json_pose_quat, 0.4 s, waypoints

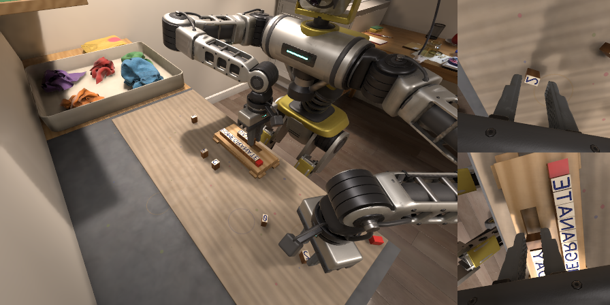R 272 26 61, 0 0 -100, 100 1 0, 19. L 415 342 67, 0 0 -100, -45 -89 0, 31. Base. Camera 640 348 513, -43 -53 -73, -78 62 2
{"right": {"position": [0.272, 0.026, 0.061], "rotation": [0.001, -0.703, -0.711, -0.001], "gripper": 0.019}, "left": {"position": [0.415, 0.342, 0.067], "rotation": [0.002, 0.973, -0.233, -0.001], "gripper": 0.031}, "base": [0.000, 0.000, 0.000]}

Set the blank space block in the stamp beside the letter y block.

{"right": {"position": [0.272, 0.025, 0.057], "gripper": 0.000}}
